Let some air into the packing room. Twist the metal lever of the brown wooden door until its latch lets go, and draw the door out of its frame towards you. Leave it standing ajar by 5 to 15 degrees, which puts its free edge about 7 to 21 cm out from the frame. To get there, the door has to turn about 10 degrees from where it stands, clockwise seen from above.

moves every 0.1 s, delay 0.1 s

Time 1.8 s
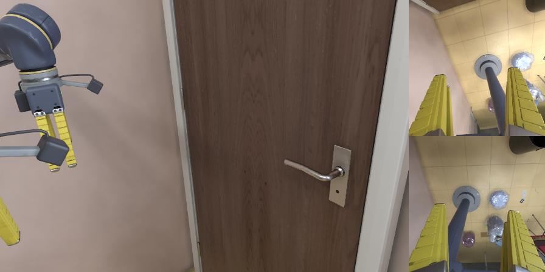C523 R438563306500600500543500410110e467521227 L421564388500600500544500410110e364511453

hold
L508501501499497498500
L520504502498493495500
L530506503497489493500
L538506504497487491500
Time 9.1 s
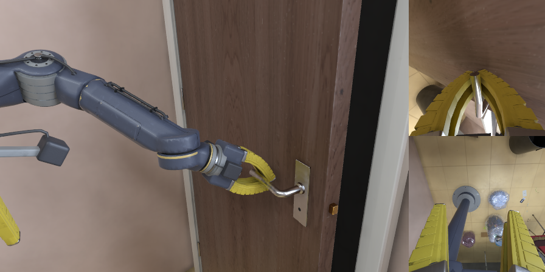C523 R438563306500600500543500410110e467521227 L528595402580554527548416525000e408528416

L494500498501501501500
L496500498501500501500
L497500499501500501500
L498500499
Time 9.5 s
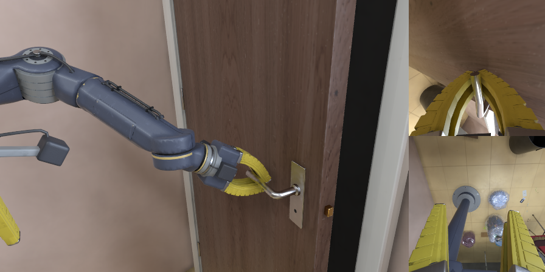C523 R438563306500600500543500410110e467521227 L526595401579555527550416523000e407527417

hold
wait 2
L500500500500500500540
L500500500500500500540
L500500500500500500540
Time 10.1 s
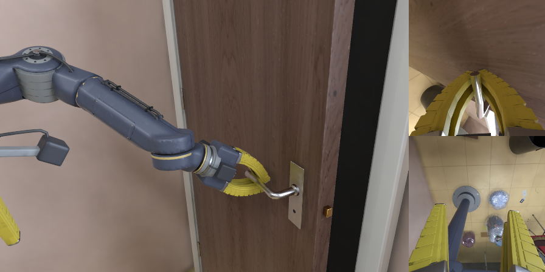C523 R438563306500600500543500410110e467521227 L525595401579555527550416523000e407526417

L500500500500500500540
L500500500500500500530
hold
hold
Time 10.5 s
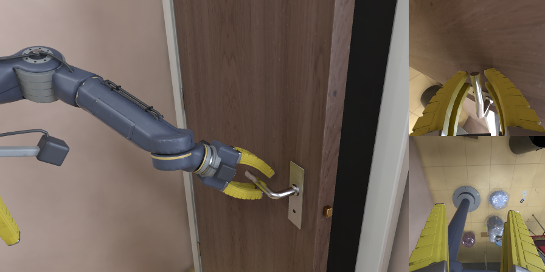C523 R438563306500600500543500410110e467521227 L525595401579555527550416523045e407526417

hold
L497498499
L491495497
L482490495
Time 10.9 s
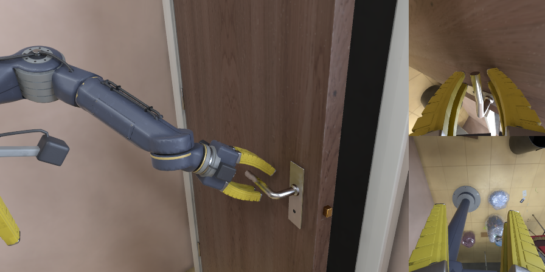C523 R438563306500600500543500410110e467521227 L525595401579555527550416523045e407526417

L473483492
L467478490e486472516
L465476489e487465512
L467478490e489460505
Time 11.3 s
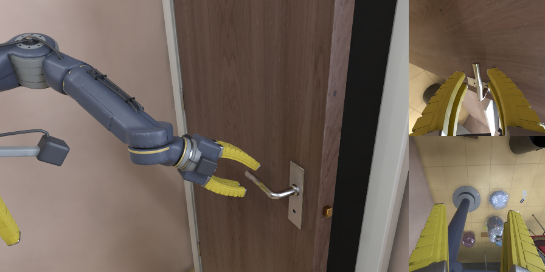C523 R438563306500600500543500410110e467521227 L512587396580554527550416523045e400514424

L471481492e492460499
L478485494e494467496
L485490496e496477496
L491495498e498486497
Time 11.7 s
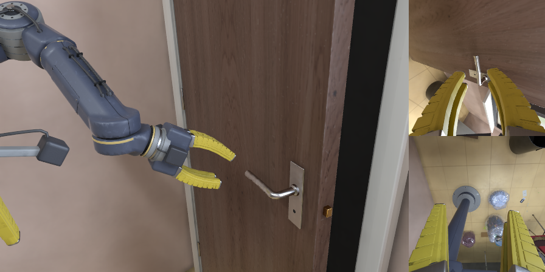C523 R438563306500600500543500410110e467521227 L501579393580554527549416523045e397500424

hold
hold
L500500500
hold
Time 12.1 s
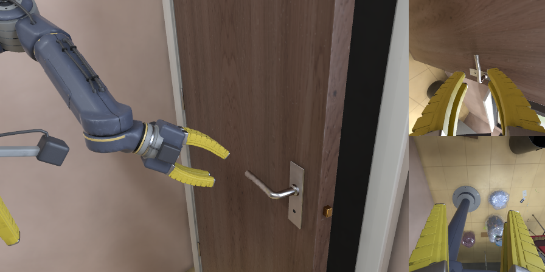C523 R438563306500600500543500410110e467521227 L499578392579555527550416523045e397499423

hold
hold
hold
hold
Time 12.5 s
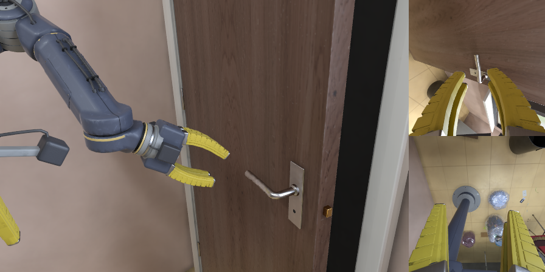C523 R438563306500600500543500410110e467521227 L499578392579555527550416523045e397499423

hold
hold
hold
hold
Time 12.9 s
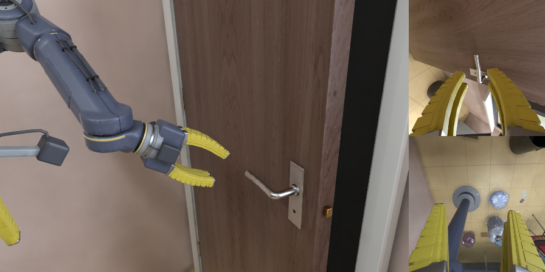C523 R438563306500600500543500410110e467521227 L499578392579555527550416523045e397499423

done
